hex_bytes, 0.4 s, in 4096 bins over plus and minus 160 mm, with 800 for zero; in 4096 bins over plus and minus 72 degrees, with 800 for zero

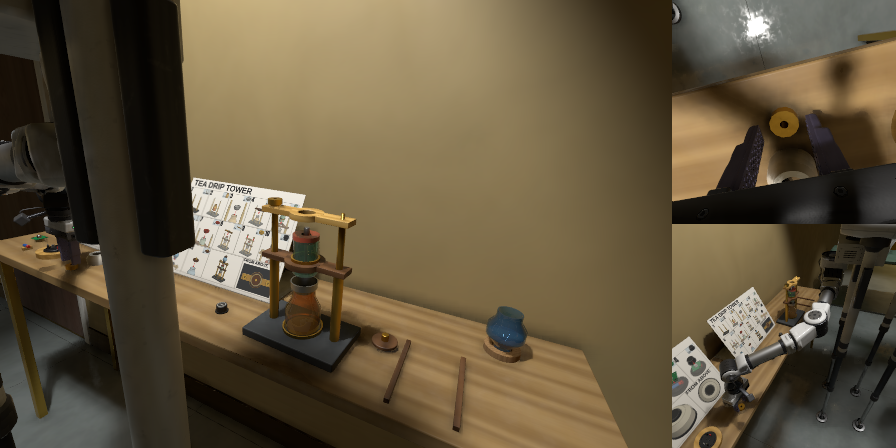R -750 398 853, 0 100 0, -90 0 43, 43. Base. Camera 432, 2 28 96, 100 -6 0

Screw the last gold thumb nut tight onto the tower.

8048038C88038017C39C7800800800
